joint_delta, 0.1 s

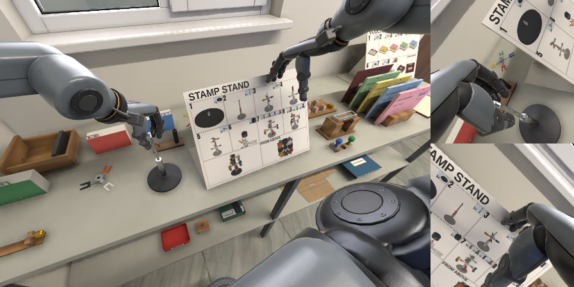R joints 47 147 -58 115 -40 44 162, 421 -436 267, 0 0 -100, 100 0 0, 96, tips 17 -13 122, 29 106 124, 6 107 125, -18 107 121. L joints 118 54 -103 103 -76 40 -153, 496 -62 183, 0 1 -100, -71 71 1, 27, tips 17 -25 124, 25 -68 125, 6 -69 124, -13 -40 66. Torso joints 504. Base. Camera 120 -40 511, 61 -35 -72, -49 -87 0

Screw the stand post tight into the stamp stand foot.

L505497496501493500518500t500500500i500500500m500500501r500500501 B500500500
